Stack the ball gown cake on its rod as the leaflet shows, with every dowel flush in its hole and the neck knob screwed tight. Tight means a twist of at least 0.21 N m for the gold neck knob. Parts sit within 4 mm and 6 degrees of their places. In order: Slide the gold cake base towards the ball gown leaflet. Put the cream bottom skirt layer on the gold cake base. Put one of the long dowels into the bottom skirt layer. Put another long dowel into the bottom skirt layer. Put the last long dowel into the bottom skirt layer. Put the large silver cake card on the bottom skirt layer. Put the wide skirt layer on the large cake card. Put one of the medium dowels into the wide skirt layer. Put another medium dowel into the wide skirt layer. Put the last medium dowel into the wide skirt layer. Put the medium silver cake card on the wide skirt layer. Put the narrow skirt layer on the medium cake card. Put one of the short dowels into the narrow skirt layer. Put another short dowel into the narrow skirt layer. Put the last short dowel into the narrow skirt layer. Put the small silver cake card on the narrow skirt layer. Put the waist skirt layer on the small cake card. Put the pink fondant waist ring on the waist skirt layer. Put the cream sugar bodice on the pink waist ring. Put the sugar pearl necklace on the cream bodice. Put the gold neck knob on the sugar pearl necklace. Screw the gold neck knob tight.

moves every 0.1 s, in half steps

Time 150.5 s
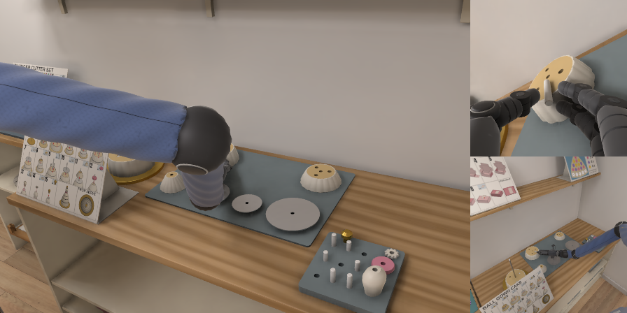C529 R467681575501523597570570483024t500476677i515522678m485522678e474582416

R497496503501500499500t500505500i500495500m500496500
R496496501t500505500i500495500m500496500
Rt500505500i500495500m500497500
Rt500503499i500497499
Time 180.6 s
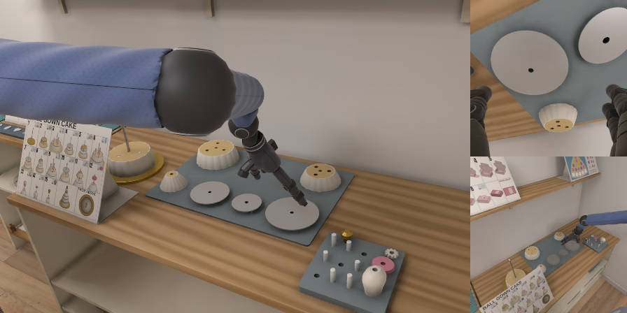C529 R520673505533591526445496584152t500405675i515593676m485594676e478549385

R546552464501508499500
R524540482
R509522492
hold
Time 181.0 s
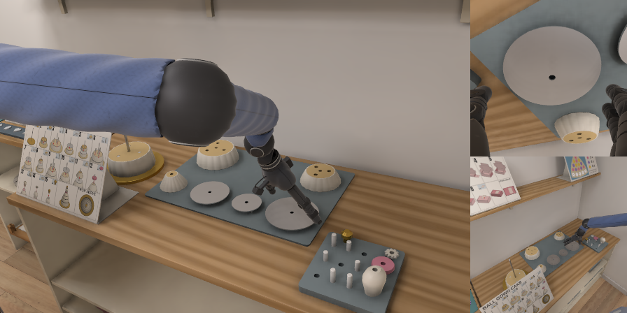C529 R527683500534591525448496586152t500405675i515593676m485594676e478552385

hold
hold
hold
hold
hold
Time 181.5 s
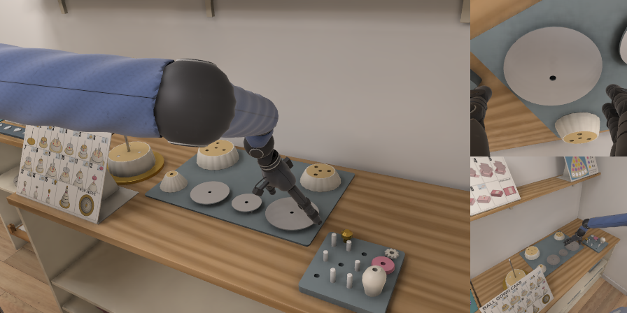C529 R527683500534591525448496586152t500405675i515593676m485594676e478552384

R497496503
Re503496509
hold
hold
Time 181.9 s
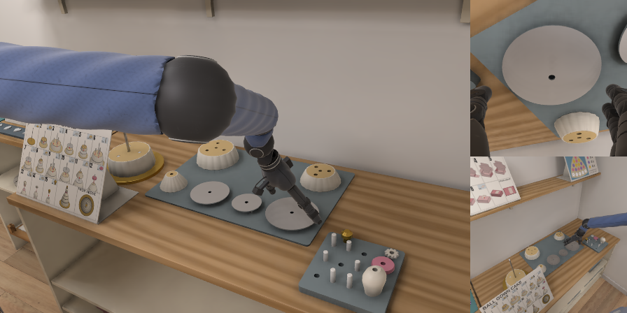C529 R527683501534591525448496586152t500405675i515593676m485594676e478551385

hold
R493516501
R489534505
R489534505
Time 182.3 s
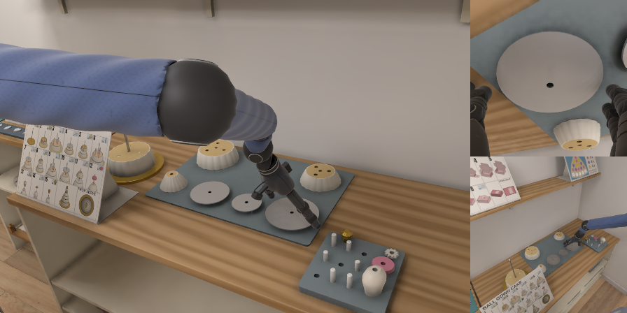C529 R526688502534591525448496586152t500405675i515593676m485594676e478553387

R494522503
R497510497
hold
hold
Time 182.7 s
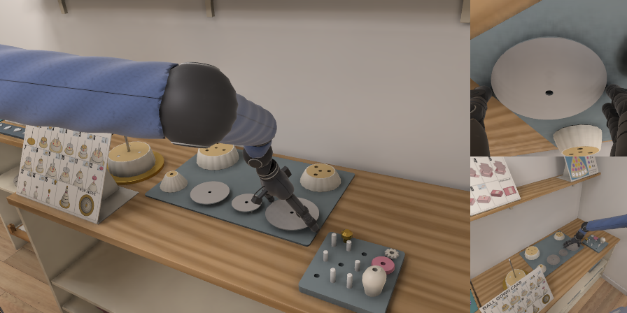C529 R526691501534591525448496586152t500405675i515593676m485594676e478554388

R497496500
Rt500507502i500496502m500497502
Ri500495502m500496502
Rm500495501
Ri500496500m500495500
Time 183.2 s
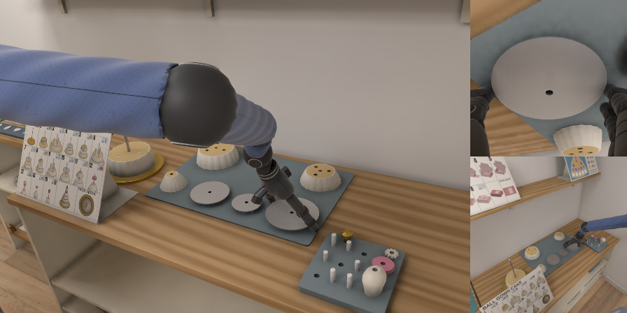C529 R526690501534591525448496586152t500411676i515589678m485588678e478554388

Rt500503501i500498501m500498501
Rt500512504i500491503m500492503
Rt500521506i500484505m500485505
Rt500522506i500483505m500485505
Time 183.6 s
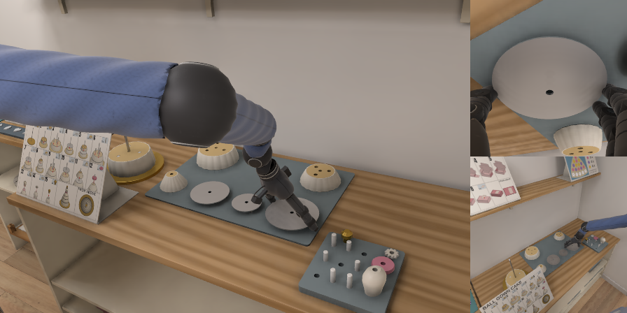C529 R526690501534591525448496586146t500414678i515587679m485578682e478554388

Rt500520504m500491502
Rt500518504m500497501
R497498500t500516504i500481505m500499500
R497492500t500513503i500485504m500501499
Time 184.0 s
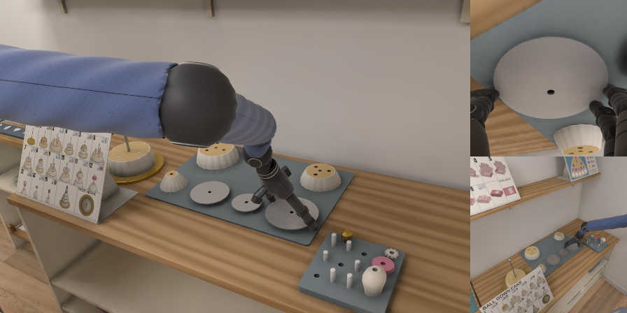C529 R526690501534591525448496586144t500416678i515589678m485576682e478554388

R497482500t500511503i500487504m500503499
R497466500t500508502i500488503m500504499
R496454499t500503501i500489503
R496450499t500501500i500491503m500504499
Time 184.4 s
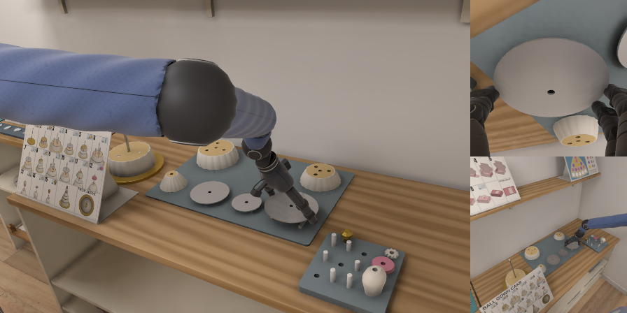C529 R526683501534591525448496586147t500415678i515589678m485579681e478552386

R497458500t500501500i500492503m500504499
R499474501m500504499
Rt500504501i500492502m500501499
R497496500t500505501i500492502
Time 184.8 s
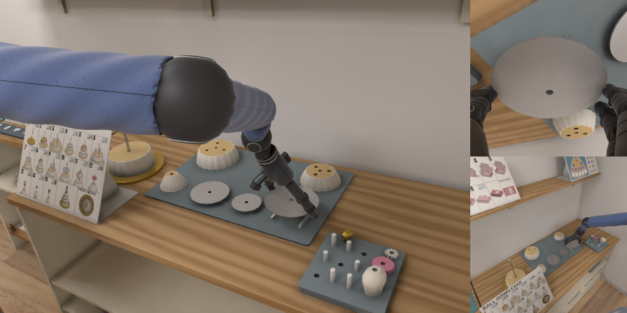C529 R526679502534591525448496585150t500413677i515588678m485583680e478551384

Rt500506502i500491503m500498500
Ri500493502m500499500
Rt500504501i500494502m500501500
Rt500503501i500495502m500502500
R497494497t500502500m500503499
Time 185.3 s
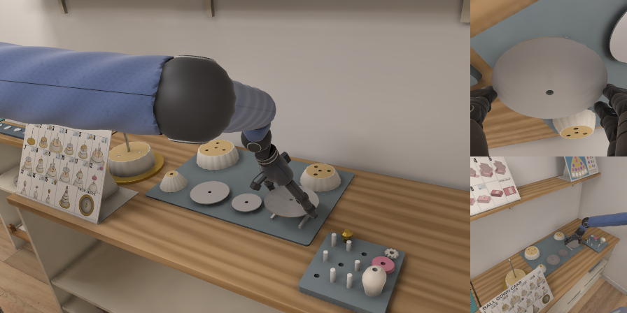C529 R526679501534591525448496586150t500413677i515588678m485582680e478551384

hold
Rt500503501i500493502
Ri500494502
Ri500495501
R491480503t500503501i500496501
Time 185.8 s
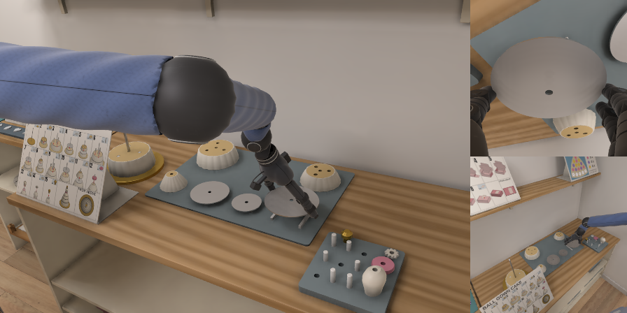C529 R526679501534591525448496586151t500412676i515587678m485585679e478550384

R483452508500498500500
R467428521500492500500e501476496
R447420535500482500500
R434424547500476500500
